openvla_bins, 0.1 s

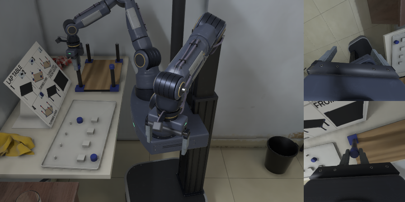R -407 -189 1563, 0 81 59, 19 -58 79, 29. L 47 138 914, 0 81 59, -89 -27 36, 110. Base. Camera 918, 0 -81 -59

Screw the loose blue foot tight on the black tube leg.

128 128 128 128 163 153 47 128 128 128 128 128 128 255 128 128 128
